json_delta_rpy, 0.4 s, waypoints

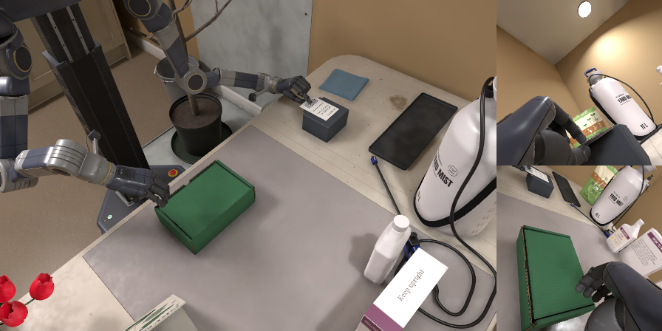R 487 -124 916, 5 7 -100, 60 79 9, 59, tips 15 10 125, 21 84 125, 4 84 125, -12 84 122, -27 87 109. L 473 525 825, 94 6 -34, -34 -2 -94, 0, tips 15 -40 124, 16 -57 126, 6 -44 74, -10 -40 66, -21 -39 60. Base. Camera 1121 -295 1719, -50 41 -76, 68 73 -6

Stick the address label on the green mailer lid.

{"right": {"position": {"x": -0.4, "y": 0.1, "z": 0.4}, "grip": 0.61, "thumb": {"thumb_x": 0.1, "thumb_y": -0.5, "thumb_z": 0.0}, "index": {"index_x": 0.0, "index_y": 0.2, "index_z": 0.0}, "middle": {"middle_x": 0.0, "middle_y": 0.1, "middle_z": 0.0}, "ring": {"ring_x": 0.0, "ring_y": 0.7, "ring_z": 0.0}, "little": {"little_x": 0.0, "little_y": 0.8, "little_z": 0.2}}, "left": {"position": {"x": -0.6, "y": 0.3, "z": 2.2}, "rotation": {"roll": -0.2, "pitch": 0.7, "yaw": -0.3}, "thumb": {"thumb_x": 1.0, "thumb_y": -15.5, "thumb_z": -6.8}, "index": {"index_x": 2.9, "index_y": 18.2, "index_z": -7.1}, "middle": {"middle_x": 0.0, "middle_y": 0.0, "middle_z": -3.0}, "ring": {"ring_x": 0.0, "ring_y": 0.0, "ring_z": -3.0}, "little": {"little_x": 0.0, "little_y": 0.0, "little_z": -3.0}}, "base": {"forward": 0.5, "left": 0.0, "turn_left": 0.0}}
